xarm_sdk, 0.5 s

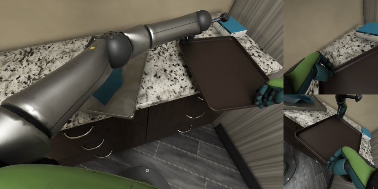R 481 -319 60, -22 7 -97, 79 59 -14, 0, tips 15 40 125, 21 54 126, 4 52 124, -12 48 121, -28 50 109. L 780 -30 58, 21 -11 -97, -89 -43 -14, 0, tips 15 -40 124, 22 -53 126, 5 -53 124, -13 -53 121, -28 -54 110. Camera 117 20 518, 52 15 -84, 28 -96 0
right.set_servo_cartesian([481.2, -319.4, 60.4, -171.7, -10.8, 125.1])
right.set_gripper_position(0)
right.move_thumb(14.7, 39.5, 124.7)
right.move_index(20.7, 53.5, 126.1)
right.move_middle(4.4, 51.7, 124.0)
right.move_ring(-12.1, 47.8, 121.3)
right.move_little(-27.7, 50.1, 109.3)
left.set_servo_cartesian([779.6, -29.5, 57.7, -171.6, -10.9, -65.9])
left.set_gripper_position(0)
left.move_thumb(15.4, -40.1, 123.9)
left.move_index(21.9, -52.6, 126.1)
left.move_middle(5.0, -53.3, 124.4)
left.move_ring(-12.7, -53.3, 121.5)
left.move_little(-27.5, -54.2, 109.5)

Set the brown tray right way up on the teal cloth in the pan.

right.set_servo_cartesian([481.8, -315.7, 73.4, -171.6, -10.8, 125.1])
right.move_thumb(14.3, 78.3, 103.4)
right.move_index(19.0, 28.4, 113.3)
right.move_middle(4.7, 47.0, 121.8)
right.move_ring(-11.1, 40.8, 117.3)
right.move_little(-27.8, 49.7, 109.3)
left.set_servo_cartesian([778.0, -27.2, 70.2, -171.8, -11.0, -65.7])
left.move_thumb(20.2, -76.9, 103.0)
left.move_index(18.4, -29.9, 114.8)
left.move_middle(5.0, -44.8, 119.8)
left.move_ring(-12.0, -48.3, 119.3)
left.move_little(-26.4, -51.7, 108.9)
